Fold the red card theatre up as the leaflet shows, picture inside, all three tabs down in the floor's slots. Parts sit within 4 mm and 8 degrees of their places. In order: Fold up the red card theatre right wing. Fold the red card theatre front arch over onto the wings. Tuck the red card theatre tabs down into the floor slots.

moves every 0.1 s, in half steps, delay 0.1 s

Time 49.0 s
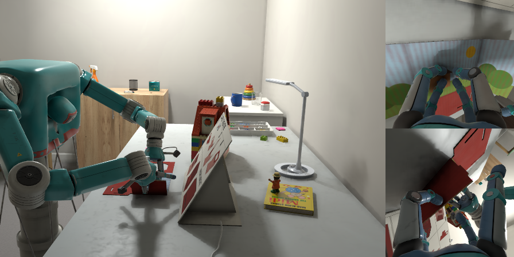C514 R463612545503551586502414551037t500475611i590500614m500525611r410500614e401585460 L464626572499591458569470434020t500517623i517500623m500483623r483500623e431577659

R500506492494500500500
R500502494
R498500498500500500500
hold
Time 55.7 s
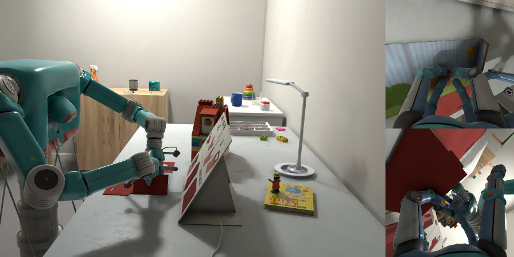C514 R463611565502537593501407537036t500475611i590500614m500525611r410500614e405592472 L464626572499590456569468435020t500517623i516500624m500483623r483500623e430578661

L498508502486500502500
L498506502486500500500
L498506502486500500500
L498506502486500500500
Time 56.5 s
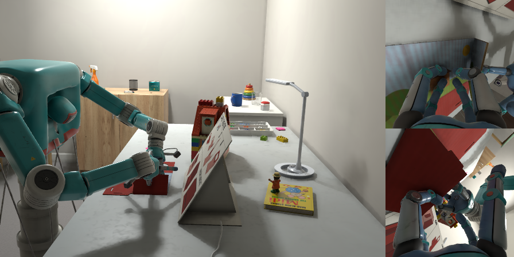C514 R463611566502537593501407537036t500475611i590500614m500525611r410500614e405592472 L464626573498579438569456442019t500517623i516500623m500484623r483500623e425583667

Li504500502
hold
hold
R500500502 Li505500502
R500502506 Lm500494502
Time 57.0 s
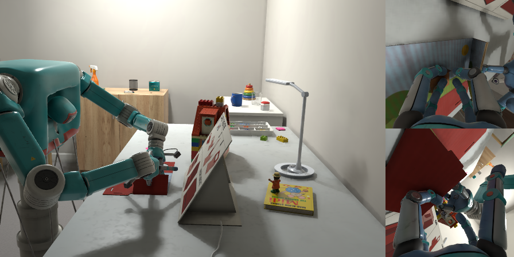C514 R464612566502537593501407537036t500475611i590500614m500525611r410500614e405592472 L464626573498577436569455443019t500517623i516500623m500484623r483500623e424584667

R498504508
R498504508
R498504508t500500499
R500504508
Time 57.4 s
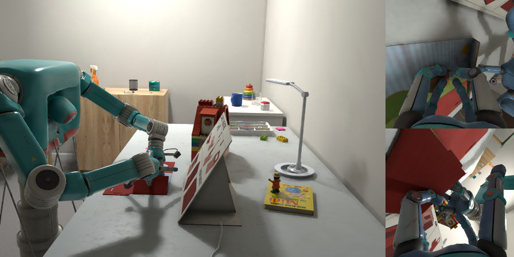C514 R463613567502537593501407537036t500475611i590500614m500525611r410500614e405593473 L464626573498577436569455443019t500517623i516500623m500484623r483500623e424584667

R500502506
R500502504t500499500
hold
Rt500499501
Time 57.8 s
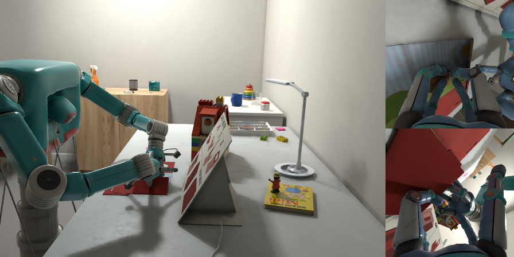C514 R463614568502537593501407537036t500475610i590500614m500525611r410500614e405593474 L464626573498577436569455443019t500517623i516500623m500484623r483500623e424584667

hold
Lm500493502
hold
hold
Li506500501
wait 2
R500496498 L498508500i506500502
R500494496t500499501
R500490492
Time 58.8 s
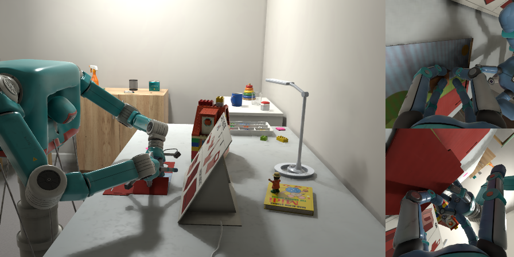C514 R463613568502537593501407537036t500475611i590500614m500525611r410500614e405593474 L464626573498577436569455443019t500517623i517500622m500484623r483500623e424584667

R500486488e494502494
R500486482498500500500 Li506500503
R500486476496500500500
R499486472494500500500 Lm500492503
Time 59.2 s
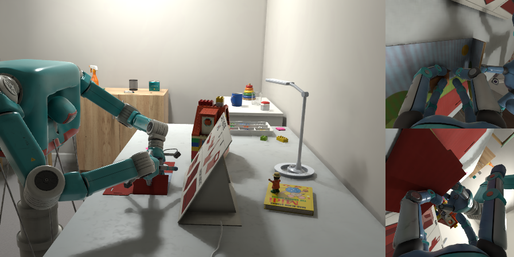C514 R463611565502538592501408538037t500475612i590500614m500525611r410500614e404592471 L464626573498577436569455443019t500517623i517500623m500484623r483500623e424584667

R500488474492500500500
R500490474492500500500t500501500 Li506500503
R501492472492500500500
R500494474490500500500
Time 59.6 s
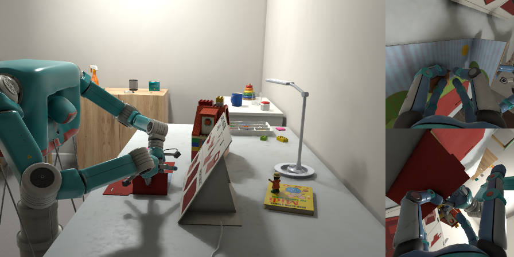C514 R463609558503544590502410544036t500475612i590500614m500525611r410500614e404588466 L464626573498577436569455444020t500517623i516500623m500484623r483500623e424584667

R500496474490500500500
R500498476494500500500
R500500478496500500500 Lm500492503
R498504482496500500500
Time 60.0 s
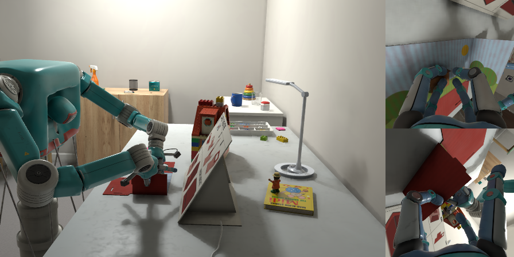C514 R463609553503549587502413549036t500476612i590500614m500525611r410500614e404586463 L464626573498577436569455444020t500517623i516500623m500483623r483500623e424584667

R498504484494500500500
R500504486
R500502488496498500500 Li507500503
R500502490
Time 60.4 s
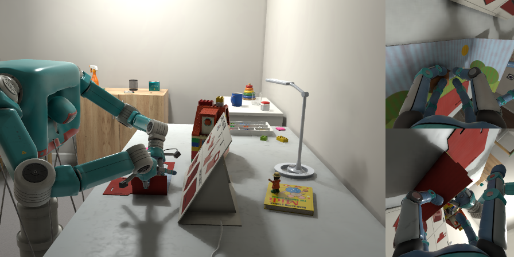C514 R463610549502552585502414552036t500476612i590500614m500525611r410500614e403584461 L464626573498577436569455444020t500517623i516500623m500483623r483500623e424584667

R500502494
R500500496 L498506500
hold
L498508500m500492503
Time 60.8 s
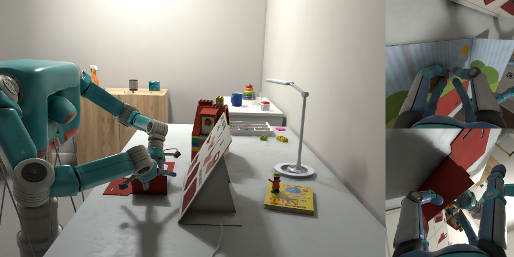C514 R463611548502553585501415553036t500476612i590500614m500525611r410500614e403584461 L464626573498577436569455444020t500517623i516500623m500483623r483500623e424584667

hold
L500498500
L498500500
hold
R498498500 L496502502
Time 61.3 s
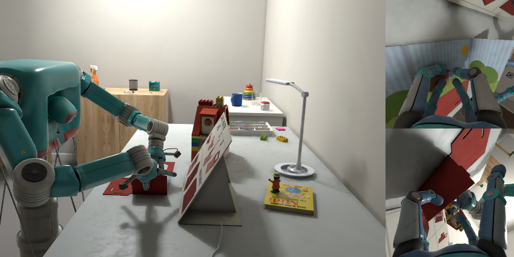C514 R463611548502553585501415553036t500476612i590500614m500525611r410500614e403584461 L464626573498577436569455443022t500517623i518500624m500482624r483500623e424584667

L496500506i505500501m500494502
L498500512m500495502
L498500516
L498502516i503500500m500497501
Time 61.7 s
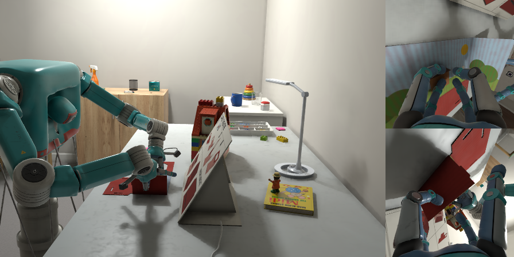C514 R463611548502553585501415553036t500476612i590500614m500525611r410500614e403584461 L464625575498577436569455443023t500517623i520500624m500480625r483500623e424583669

L498504512i502500500
L498506508i501500500m500498501
L498508504i501500500m500498501
Li501500500
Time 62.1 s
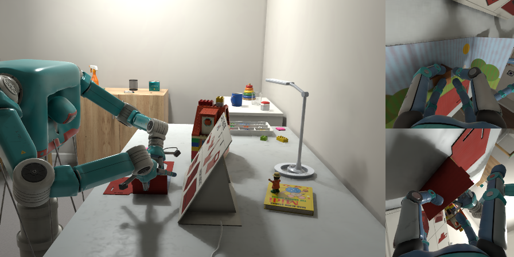C514 R463611548502553585501415553036t500476612i590500614m500525611r410500614e403584461 L463626576498577436569455444021t500517623i519500623m500482624r483500623e423584670

Li500500501m500498501
L500506502i500500501
Lm500497500
hold
L500506500i501500501
L498508500
hold
L498508500
Li503500501m500496502
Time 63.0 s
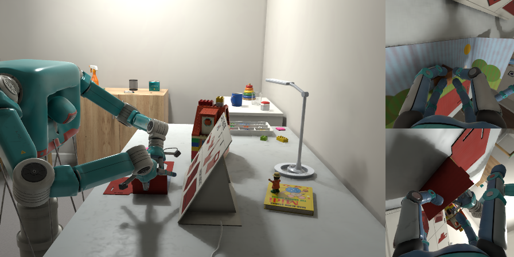C514 R463611548502553585501415553036t500476612i590500614m500525611r410500614e403584461 L464626577498577436569455443019t500517623i516500622m500485623r483500623e423584670

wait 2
Li504500501
Lm500496503
hold
Li504500502
Lm500495503
Li505500502m500494503
R500496506
R498494512 Li505500502
R498490518502500500500 Lm500493502
R500490522504500500500
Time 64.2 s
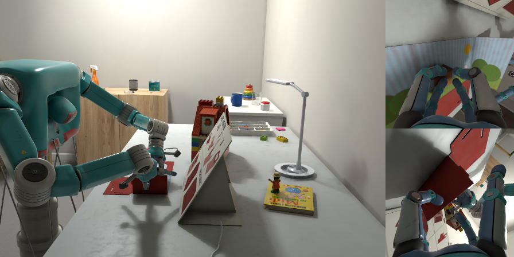C514 R463610550502553585501415553036t500476612i590500614m500525611r410500614e404584462 L464626577498577436569455443018t500517623i516500623m500485623r483500623e423584670

R500492526504500500500 Li506500502
R501494530504502500500
R501496532504502500500 Lm500492503
R501500534506500500500
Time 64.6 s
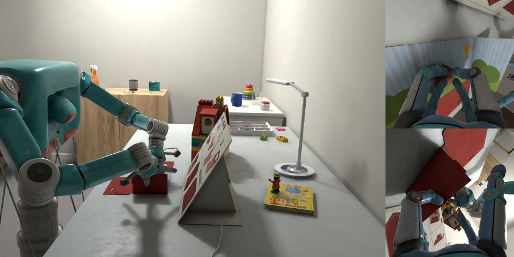C514 R463609556503550587502413550036t500476612i590500614m500525611r410500614e406586465 L464626577498577436569455443019t500517623i516500623m500484623r483500623e423584670

R501504534t500500499 Li507500503
R499508534504500498500
R499512534t500499499
R501518532 Lm500491503
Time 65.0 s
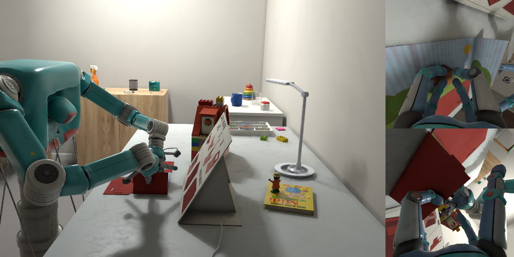C514 R463610563503547588501412547036t500476611i590500614m500525611r410500614e407588470 L464626577498577436569455443019t500517623i516500623m500484623r483500623e423584670

R500516526
R500512518t500499501 Li508500503
R500510514t500500501
R500508512 Lm500490503
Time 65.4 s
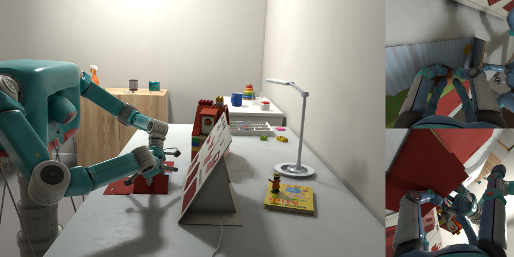C514 R464614568503547588501412547037t500475611i590500614m500525611r410500614e408590474 L464626577498577436569455444019t500517623i516500623m500484623r483500623e423584670

R500506510
R500506506
R500504504 Li509500503
Lm500490504
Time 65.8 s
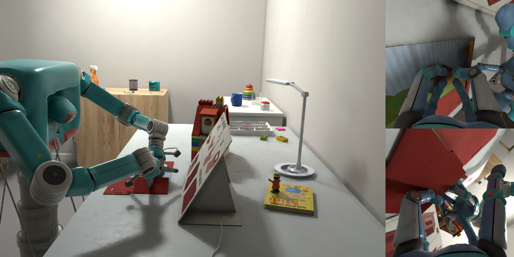C514 R464616570503547588501412547036t500475611i590500614m500525611r410500614e408590475 L464626577498577436569455444019t500517623i516500623m500484623r483500623e423584670

hold
hold
Lm500489504
hold
Li509500504
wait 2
R500500500 Li510500503
R500502502t500500501 Lm500489503
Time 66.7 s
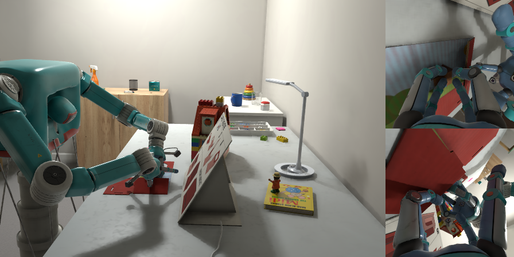C514 R464616570503547588501412547036t500475611i590500614m500525611r410500614e408590475 L464626577498577436569455444020t500517623i516500624m500484623r483500623e423584670

L498508500
R500502502
hold
R498500502
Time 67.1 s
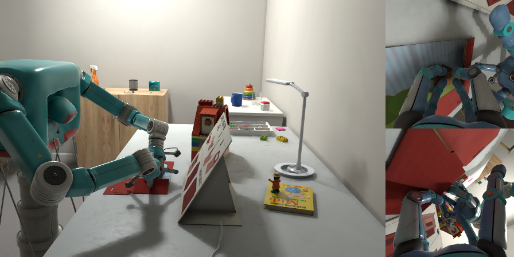C514 R464617571503547588501412547036t500476612i590500614m500525611r410500614e408591475 L464626577498577436569455444020t500517623i516500623m500483623r483500623e423584670

hold
hold
Rt500500499
hold
hold
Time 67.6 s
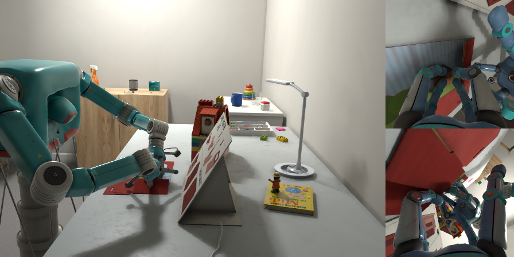C514 R464617571503547588501412547036t500476611i590500614m500525611r410500614e408591475 L464626577498577436569455444020t500517623i516500623m500483623r483500623e423584670

R500492496t500499500
R500488492
R500484486 Li510500502
R500482482 Lm500489503
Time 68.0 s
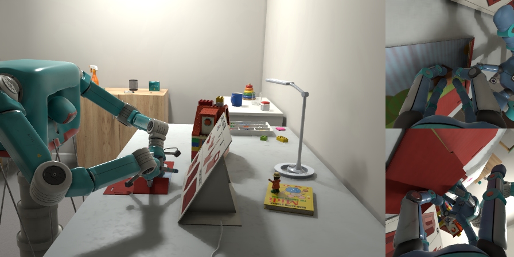C514 R464615569503547588501412547036t500476611i590500614m500525611r410500614e408590474 L464626577498577436569455444020t500517623i516500623m500483623r483500623e423584670

R500478478498500502500
R498474476 Li510500503
R500476474496500500500
R499484472494500500500
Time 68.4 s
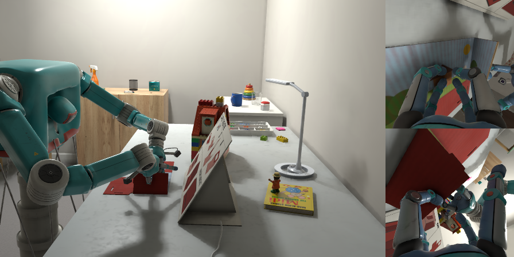C514 R463610564503549587502413549036t500475611i590500614m500525611r410500614e408587469 L464626576498577436569455443020t500517623i517500623m500483623r483500623e423584670

R499490472494500500500
R499492472492500500500 Lm500489504
R500494474492500500500
R500498476490500500500 Li509500504
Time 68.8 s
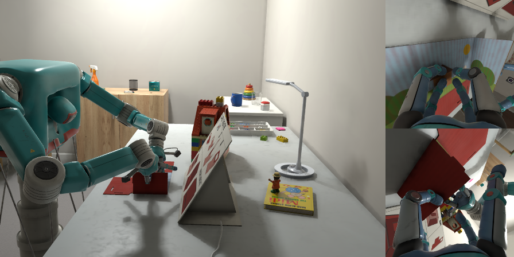C514 R463609558503554584502416554036t500475611i590500614m500525611r410500614e408584465 L464626576498577436569455444020t500517623i517500623m500483623r483500623e423584670

R500500480490498500500
R500502482492498500500
R500502486494500500500
R498502490494500500500 Li508500503m500490503
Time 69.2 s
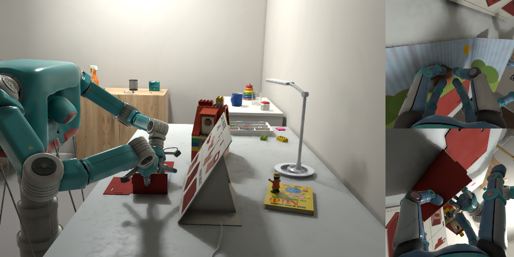C514 R463610554502558581502419558036t500475611i590500614m500525611r410500614e408582463 L464626577498577436569455444020t500517623i517500623m500483623r483500623e423584670

R498500494 L496508502
hold
R500498500
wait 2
R498494498498498498500 L498502500m500491503
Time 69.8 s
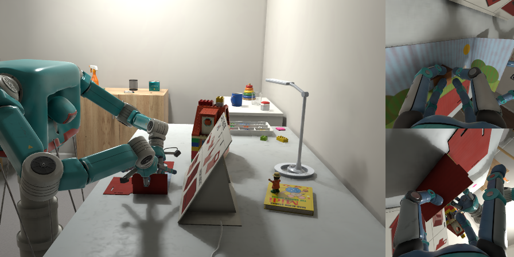C514 R463610553502560580502420560036t500475611i590500614m500525611r410500614e408581462 L464626577498577436569454444021t500517623i517500624m500483624r483500623e423584670

R498490494496496498500 L498498500i507500502
R498486492494496498500 L498492500
R498486492494496496500 L498488500m500493502
R496486494492494496500 L498486502500504498500i503500501m500495501
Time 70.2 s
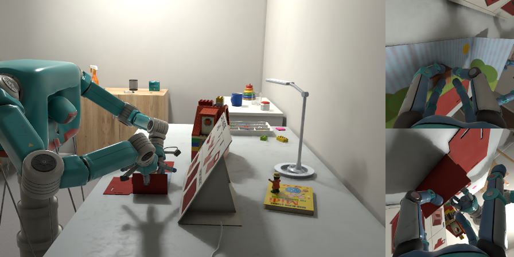C514 R463608551501563578498422563036t500475611i590500614m500525611r410500614e409578461 L464625577498577436569455443026t500517623i523500625m500477626r483500623e424583670

R496484494492492496500 L498486504502510494500i496500499m500499500
R494482494492492496500 L500486504504514492500i494500498m500506498
R492482492492492496500 L500484506504516494500i494500498m500508498
R490482492490492496500 L500484508506518494500m500507498
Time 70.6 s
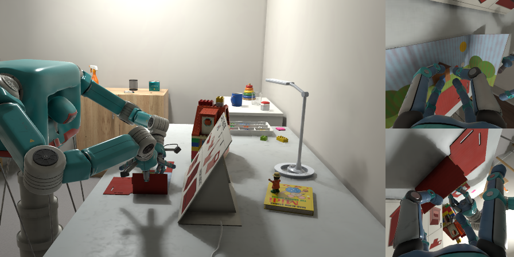C514 R462605550498568573492427568036t500475611i590500614m500525611r410500614e411575460 L464622578495579438561454436024t500517623i519500624m500479625r483500623e426580671

R490482494488492496500 L500482510506518492500i498500499
R488482496488492496500 L500482512506520490500m500502499
R488482498490490496500 L500480514506522490500
R484484498490490494500e510490504 L500480516506524490500
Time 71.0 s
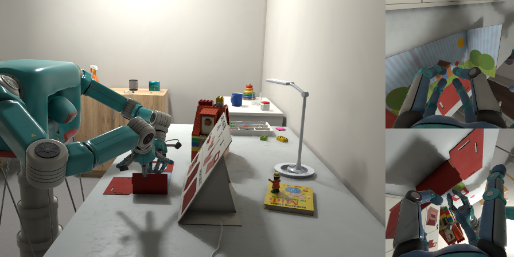C514 R460602549496574567486433573036t500475611i590500614m500525611r410500614e414570460 L464619580492582443547453426020t500517623i517500623m500483623r483500623e428576671

R484482500488490494500 L500482520508526488500
R482482500488488496500 L500482522508526488500
R482484500486488494500 L498482526508526488500
R480486502486490494500 L501482530508528488500
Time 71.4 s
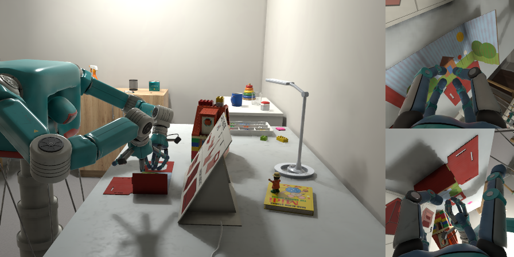C514 R456599548493580559477441577036t500475611i590500614m500525611r410500614e416567460 L464615585489586450528454416020t500517623i517500623m500483623r483500623e430572673

R480484504488490494500 L501482532508530488500
R478488504486488494500 L503482534510530486500
R478490504486488494500 L503484538510530486500
R476490508486488494500 L501488540508532486500
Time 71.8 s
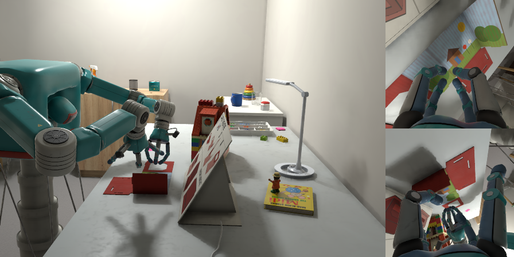C514 R452597549492586550468451581036t500475611i590500614m500525611r410500614e419563461 L465612593487590458503458409020t500517623i517500623m500483623r483500623e431567676

R476490508486488494500 L499490542510532486500
R476492508486488494500 L501488544510532486500
R476496508486488494500 L503486546510532486500
R476496510486488494500 L501488548510532486500
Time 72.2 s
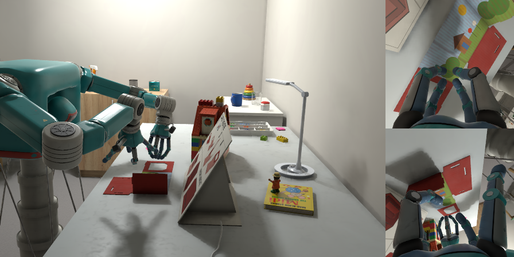C514 R447596551492592540459461582036t500475611i590500614m500525611r410500614e423560465 L466610603488594467476465409020t500517623i517500623m500483623r483500623e431562681

R478498508486488494500 L501490548510534486500
R478498510486488494500 L503494550510534486500
R478500512486488494500 L503496550510532486500
R478502512486488494500 L501498548510532486500
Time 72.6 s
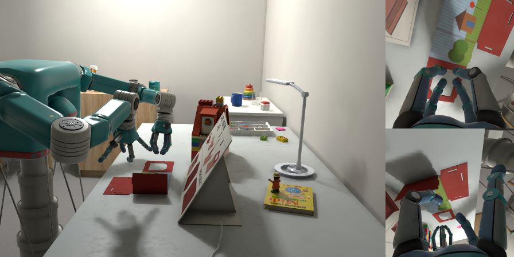C514 R442596553493596529450472582036t500475611i590500614m500525611r410500614e426558469 L467609614492597477450476417020t500517623i517500623m500483623r483500623e429558686

R478506512486488494500 L499500546510532486500
R480508512486488494500 L501500546510532484500
R480508512486488494500 L501502546510532486500
R484508512486488494500 L501504544510532486500
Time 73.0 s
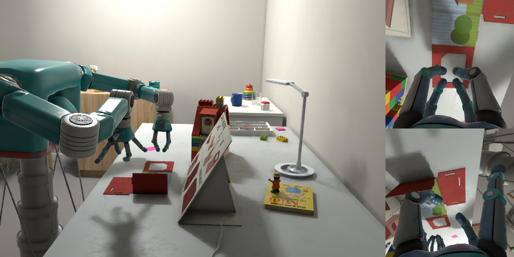C514 R438598555495598518441483579036t500475611i590500614m500525611r410500614e430557475 L467610625498599485429488430020t500517623i517500623m500483623r483500623e426555692

R484510510488490494500 L501504540508532486500
R486510510488490494500 L503504538508530486500
R486512510488490496500 L503504536508528488500
R488514512488490496500 L501506534508528488500
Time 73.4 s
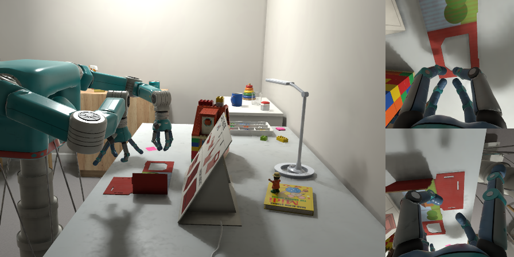C514 R436601557497600509435492576036t500475611i590500614m500525611r410500614e432556480 L468612632505599490416499446020t500517623i517500623m500483623r483500623e424554696

R490514510488490494500 L501508532508528488500
R490514510492492496500 L501510528508526488500
R492516508494496498500 L500508522508520490500
R494516506 L500508520504512494500
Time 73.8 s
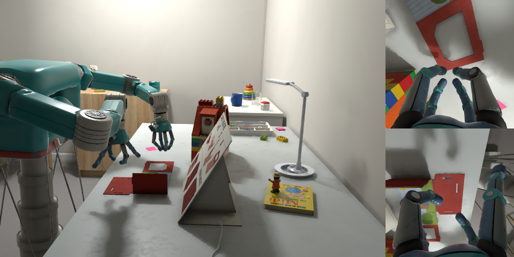C514 R434605560500600501430499572036t500475611i590500614m500525611r410500614e434557487 L469614639513599494407510466020t500517623i517500623m500483623r483500623e420552701

R496514506 L500508518
R496514506 L500508516
R496514504 L502506514
R498516504 L500506512
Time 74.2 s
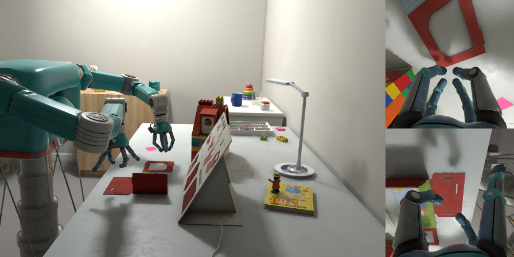C514 R434609561500600500430500572036t500475611i590500614m500525611r410500614e434559488 L470616643514599494406511468020t500517623i517500623m500483623r483500623e418552702

R498516502 L498506508
R498512502 L500506506
R500508504 L500504504
L500502502
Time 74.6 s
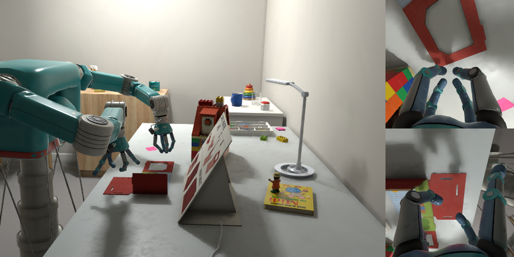C514 R434612561500600501430500572036t500475611i590500614m500525611r410500614e433561489 L470618645514599494406511467020t500517623i517500623m500483623r483500623e417553703

hold
R498498500
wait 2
Lt500493500i500500502m500500501r500500502
Lt500480498i503500505m500502503r501500503
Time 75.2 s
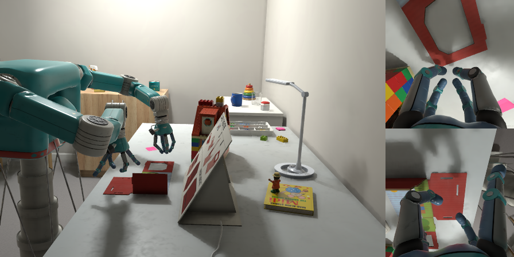C514 R434613562500600501430500572036t500475611i590500614m500525611r410500614e433561489 L470619645514599494406511467019t500516623i517500623m500483623r483500624e417553703

Lt500467491i500500506m500498507r499500506
Lt500467487i500500505m500499506r499500505
Lt500476488i497500502r498500504
Lt500488493i495500500m500498501
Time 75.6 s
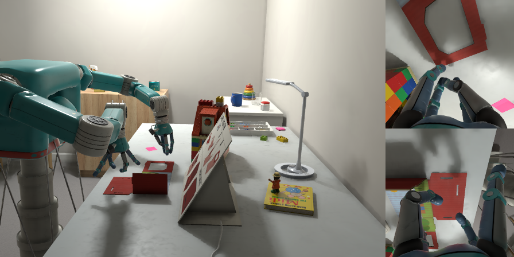C514 R434613562500600501430500572036t500475611i590500614m500525611r410500614e433561489 L470618645514599494406511467000t500483615i519500630m500478631r481500630e417553703

Lt500496497i498500500m500504499r504500500
Lt500498498i498500498m500509496r506500496
Lt500506504i497500489m500511486r507500486
Lt500513507i499500473m500507471r504500472
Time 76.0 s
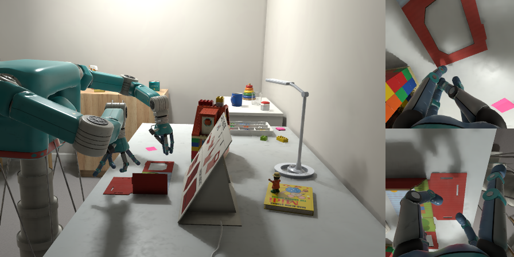C514 R434613562500600501430500572036t500475611i590500614m500525611r410500614e433561489 L470618645514599494406511467000t500483615i514500627m500480629r487500627e417553703

Lt500516508i502500465m500501463r495500466
Lt500514507i508500474m500503470r490500473
Lt500514507i507500486m500503480r492500484
Lt500505502m500498493r496500494
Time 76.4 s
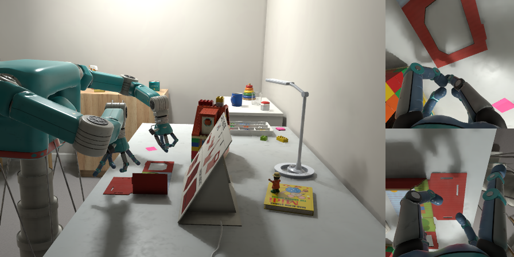C514 R434613562500600501430500572036t500475611i590500614m500525611r410500614e433561489 L470618645514599494406511467002t500497622i516500594m500482595r483500593e417553703

Lt500503501i503500497m500499496r497500498
Ri508500493r492500493
Rt500495505i504500496m500506505r496500496 Lr499500500
Rt500480512i496500502m500520512r504500502
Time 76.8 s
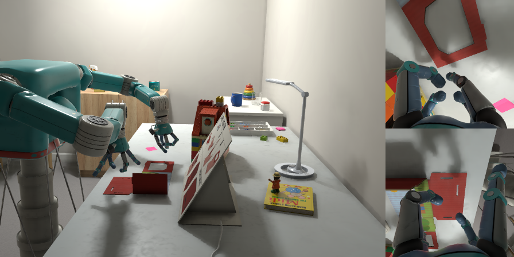C514 R434613562500600501430500572038t500474612i593500611m500525612r407500612e433561489 L470618645514599494406511467005t500500623i519500591m500481591r481500591e417553703

Rt500466513i485500509m500533513r515500509
Rt500460507i482500510m500538508r518500510
Rt500472502i487500506m500528502r513500506
Rt500483498i494500502m500519498r506500502
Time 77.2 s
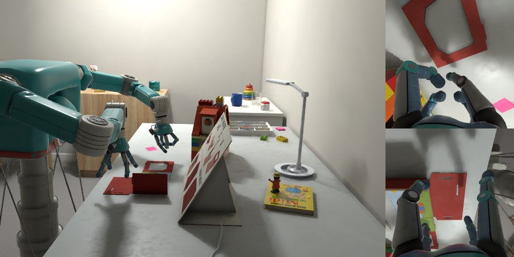C514 R434613562500600501430500572115t500434624i573500624m500563625r427500624e433561489 L470618645514599494406511467005t500500623i519500591m500481591r481500591e417553703

Rt500493499i499500499m500510498r500500499
Ri502500498r498500498
Rt500503499i499500497m500497499r501500497
R498500500t500512500i492500497m500488500r508500497 L500500500
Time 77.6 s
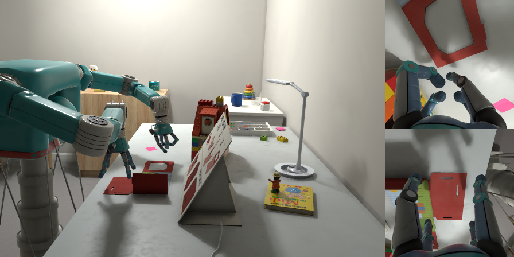C514 R434613562500600501430500572126t500428623i569500626m500572623r431500626e433561489 L470618645514599494406511467005t500500623i519500591m500481591r481500591e417553703

R498504500t500512500 L502502500
R498508500t500511500m500489500 L502504500
R498510500t500508500i492500499m500489500r508500499 L504504502
R498510502i490500500m500489500r510500500 L506504502
